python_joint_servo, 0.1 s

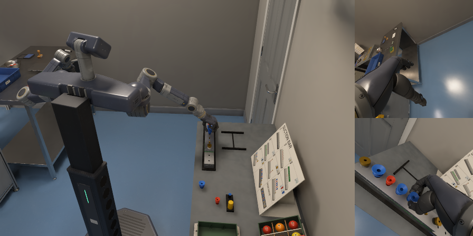R joints -14 88 121 86 -76 -22 -17, 490 -469 946, 2 0 -100, 40 -92 1, 20, tips 14 29 124, 23 64 125, 6 65 125, -10 43 56, -22 41 51. L joints 85 76 -60 109 56 -98 43, 426 451 1184, 0 -1 -100, -82 -57 0, 96, tips 15 12 123, 21 -106 124, 4 -106 125, -13 -107 122, -28 -104 102. Torso joints 690. Base. Camera -927 -802 2023, 77 30 -56, 35 -94 -2
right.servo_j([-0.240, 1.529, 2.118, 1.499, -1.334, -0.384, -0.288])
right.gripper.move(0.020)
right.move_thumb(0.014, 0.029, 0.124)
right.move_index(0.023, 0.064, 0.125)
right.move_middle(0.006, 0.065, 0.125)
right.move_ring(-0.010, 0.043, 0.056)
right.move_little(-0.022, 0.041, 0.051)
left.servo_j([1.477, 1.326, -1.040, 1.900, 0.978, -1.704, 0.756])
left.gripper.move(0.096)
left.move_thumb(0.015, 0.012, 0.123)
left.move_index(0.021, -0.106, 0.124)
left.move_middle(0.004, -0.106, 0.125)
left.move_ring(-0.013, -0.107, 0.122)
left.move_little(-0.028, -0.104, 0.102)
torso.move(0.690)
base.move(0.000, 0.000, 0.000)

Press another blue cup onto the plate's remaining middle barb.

right.servo_j([-0.241, 1.522, 2.118, 1.496, -1.328, -0.385, -0.288])
right.gripper.move(0.006)
right.move_thumb(0.014, 0.039, 0.121)
right.move_index(0.023, 0.060, 0.124)
right.move_middle(0.006, 0.059, 0.123)
right.move_little(-0.021, 0.041, 0.051)
left.servo_j([1.477, 1.324, -1.042, 1.901, 0.976, -1.703, 0.756])
